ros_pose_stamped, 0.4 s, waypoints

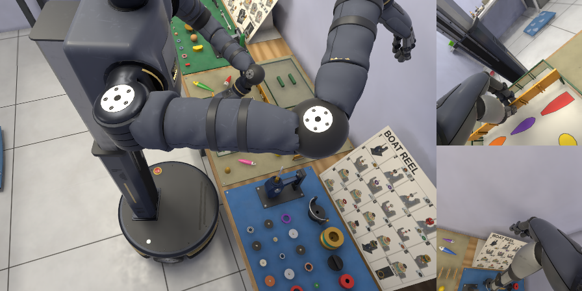R 592 -9 1304, 0 0 -100, 100 0 0, 96, tips 15 -12 123, 21 106 124, 4 106 125, -13 107 122, -28 104 102. L 254 170 828, -3 -6 -100, 97 25 -5, 0, tips 15 -41 124, 23 -54 125, 6 -53 126, -10 -43 56, -22 -42 51. Base. Camera 225 -563 1764, 2 53 -85, 100 1 3
right_pose: {position: {x: 0.5921, y: -0.0087, z: 1.3044}, orientation: {x: -0.707, y: -0.707, z: 0.000, w: 0.000}}
right_gripper: {position: 0.0960}
right_thumb: {thumb_x: 0.0150, thumb_y: -0.0120, thumb_z: 0.1231}
right_index: {index_x: 0.0211, index_y: 0.1056, index_z: 0.1242}
right_middle: {middle_x: 0.0039, middle_y: 0.1062, middle_z: 0.1253}
right_ring: {ring_x: -0.0125, ring_y: 0.1067, ring_z: 0.1216}
right_little: {little_x: -0.0282, little_y: 0.1043, little_z: 0.1022}
left_pose: {position: {x: 0.2544, y: 0.1696, z: 0.8284}, orientation: {x: 0.610, y: 0.792, z: -0.032, w: 0.003}}
left_gripper: {position: 0.0000}
left_thumb: {thumb_x: 0.0150, thumb_y: -0.0406, thumb_z: 0.1244}
left_index: {index_x: 0.0233, index_y: -0.0542, index_z: 0.1249}
left_middle: {middle_x: 0.0058, middle_y: -0.0534, middle_z: 0.1257}
left_ring: {ring_x: -0.0105, ring_y: -0.0433, ring_z: 0.0557}
left_little: {little_x: -0.0220, little_y: -0.0422, little_z: 0.0508}
base: {forward: 0.0000, left: 0.0000, turn_left: 0.000}

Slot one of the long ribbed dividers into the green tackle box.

right_pose: {position: {x: 0.5915, y: -0.0086, z: 1.3036}, orientation: {x: -0.707, y: -0.707, z: 0.000, w: 0.000}}
left_pose: {position: {x: 0.2547, y: 0.1703, z: 0.8173}, orientation: {x: 0.610, y: 0.792, z: -0.031, w: 0.004}}
left_thumb: {thumb_x: 0.0171, thumb_y: -0.0558, thumb_z: 0.1184}
left_index: {index_x: 0.0225, index_y: -0.0480, index_z: 0.1228}
left_middle: {middle_x: 0.0060, middle_y: -0.0464, middle_z: 0.1226}
left_ring: {ring_x: -0.0107, ring_y: -0.0437, ring_z: 0.0555}
left_little: {little_x: -0.0213, little_y: -0.0414, little_z: 0.0513}
base: {forward: 0.0000, left: 0.0000, turn_left: -0.001}
